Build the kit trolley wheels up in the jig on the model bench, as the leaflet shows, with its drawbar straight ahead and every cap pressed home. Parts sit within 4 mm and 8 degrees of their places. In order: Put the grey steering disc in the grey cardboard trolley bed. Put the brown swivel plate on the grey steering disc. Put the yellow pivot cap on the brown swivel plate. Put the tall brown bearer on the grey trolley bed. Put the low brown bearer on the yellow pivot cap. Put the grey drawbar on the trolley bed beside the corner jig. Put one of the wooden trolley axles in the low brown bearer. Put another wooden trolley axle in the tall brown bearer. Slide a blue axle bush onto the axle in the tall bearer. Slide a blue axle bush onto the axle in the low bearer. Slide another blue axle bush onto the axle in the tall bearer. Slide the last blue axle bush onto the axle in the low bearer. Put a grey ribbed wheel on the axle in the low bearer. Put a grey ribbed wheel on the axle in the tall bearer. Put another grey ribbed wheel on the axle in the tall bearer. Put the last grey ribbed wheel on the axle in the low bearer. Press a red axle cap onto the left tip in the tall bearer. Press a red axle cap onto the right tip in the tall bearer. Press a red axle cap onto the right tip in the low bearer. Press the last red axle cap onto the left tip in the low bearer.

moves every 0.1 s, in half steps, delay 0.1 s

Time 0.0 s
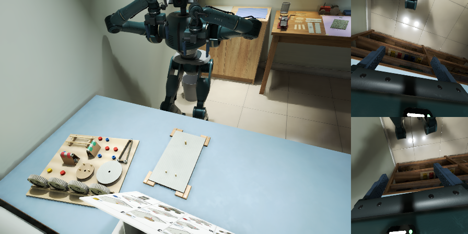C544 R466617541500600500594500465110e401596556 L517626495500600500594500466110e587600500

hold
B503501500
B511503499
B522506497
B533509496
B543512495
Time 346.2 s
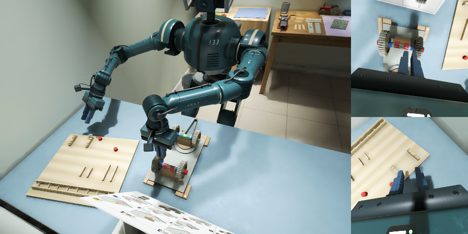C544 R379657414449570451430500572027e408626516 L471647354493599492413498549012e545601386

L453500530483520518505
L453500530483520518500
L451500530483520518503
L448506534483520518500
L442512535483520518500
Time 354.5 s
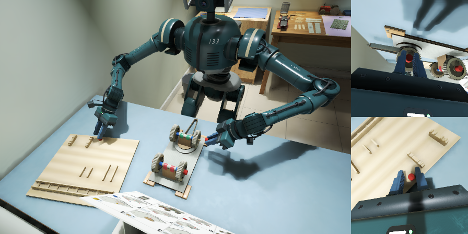C544 R393670401449571451430500571027e412634503 L518664378435570529459500409017e622621391

hold
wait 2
R500502500
R500506500
R500510500
R502512499
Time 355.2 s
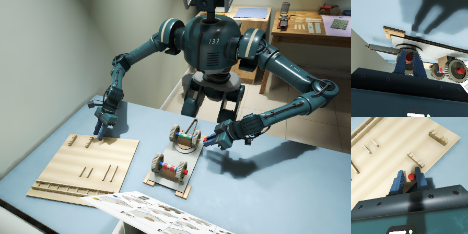C544 R392671401449571451430500571027e413634503 L517664378435570529459500409017e622621391

R503512501
R501512502
R501512502
R500510500
R500508500
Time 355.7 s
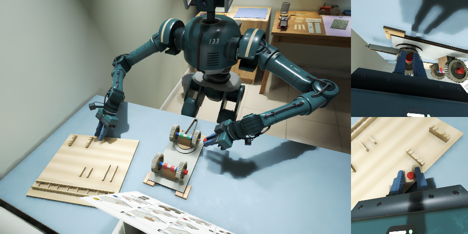C544 R393674401450571451430500571027e413635503 L517664378435570529459500409017e622621391

R500508500
hold
hold
hold
R500500500498500501473
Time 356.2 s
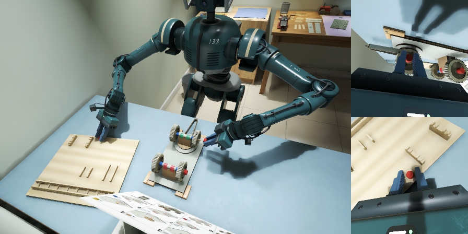C544 R393675401449571451430500571027e413636503 L517664378435570529459500409017e622621391

hold
R500500500500500500500
hold
R500500500
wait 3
R500482500
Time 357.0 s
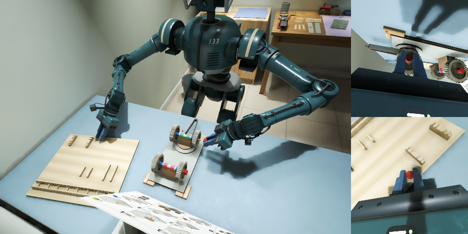C544 R393675401449570450430500571017e413636503 L517664378435570529459500409017e622621391

R500466500
R506454500501504496500
R517458501503506489500
R532470500504510480500
R540484502506516473500
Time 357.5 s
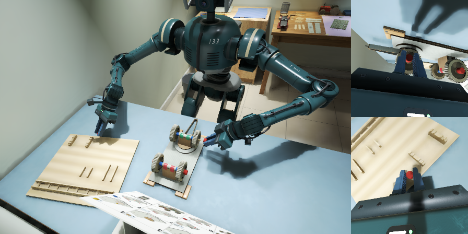C544 R396665401453575453433505574017e412632501 L517664378435570529459500409017e622621391

R547492502507518468500
R547492502505518469500
R546492500505516469500
R544492500505516471500
R546492500507518470500
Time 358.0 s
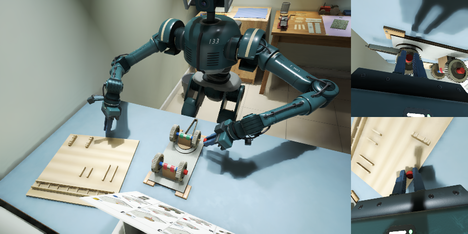C544 R408663401469588464449517584017e414632494 L517664378435570529459500409017e622621391

R546492500507518468500
R546492500505518469500
R547492502505518469500
R547490502505516471500
R546490500505516471500
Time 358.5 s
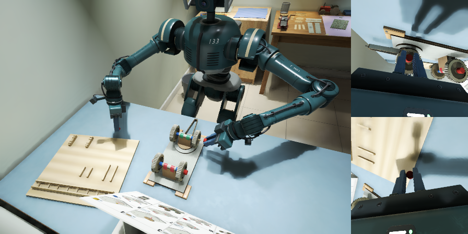C544 R421661402490595472469524592017e417632488 L517664378435570529459500409017e622621391

R546490500505518469500
R548490499507518468500
R548492499507516470500
R550494499505516471500
R550500499505516469500
